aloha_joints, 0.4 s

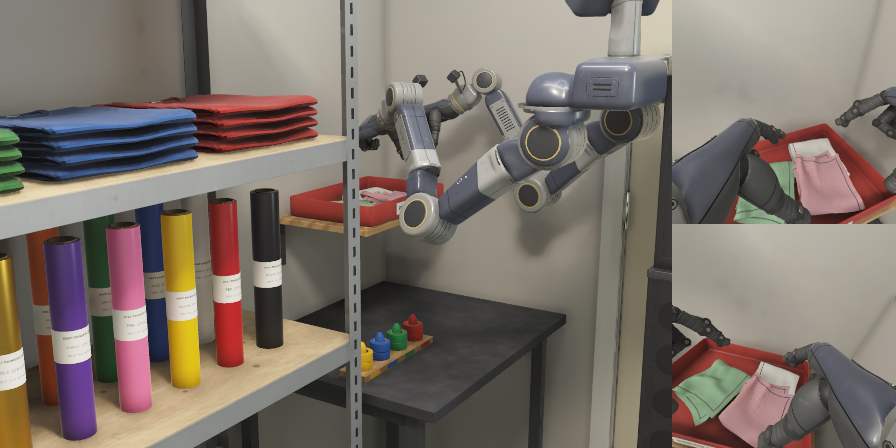R joints 9 54 -5 94 25 -96 24, 606 -151 1211, 20 45 -87, 98 -11 17, 96, tips 15 -10 123, 24 104 125, 7 104 125, -10 41 66, -21 39 60. L joints 5 58 -28 88 30 -80 46, 612 -21 1210, 15 -57 -81, -98 0 -18, 96, tips 15 10 123, 24 -103 125, 6 -104 125, -10 -41 66, -21 -39 60. Torso joints 674. Base. Camera -527 1656 1490, 59 -77 -22, -79 -61 -2
[0.082, 1.017, -0.496, 1.536, 0.527, -1.392, 0.809, 1.00, 0.015, 0.010, 0.123, 0.024, -0.103, 0.125, 0.006, -0.104, 0.125, -0.010, -0.041, 0.066, -0.021, -0.039, 0.060, 0.161, 0.942, -0.088, 1.648, 0.434, -1.676, 0.418, 1.00, 0.015, -0.010, 0.123, 0.024, 0.104, 0.125, 0.007, 0.104, 0.125, -0.010, 0.041, 0.066, -0.021, 0.039, 0.060, 0.674, 0.000, 0.000, 0.000]

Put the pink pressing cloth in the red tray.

[0.166, 0.922, -0.543, 1.803, 0.489, -1.494, 0.836, 1.00, 0.015, 0.011, 0.123, 0.024, -0.104, 0.125, 0.006, -0.104, 0.125, -0.010, -0.040, 0.065, -0.021, -0.039, 0.060, 0.178, 0.848, -0.116, 1.866, 0.453, -1.729, 0.435, 1.00, 0.015, -0.010, 0.124, 0.024, 0.104, 0.125, 0.006, 0.104, 0.125, -0.010, 0.041, 0.065, -0.021, 0.039, 0.059, 0.674, 0.000, 0.000, 0.000]
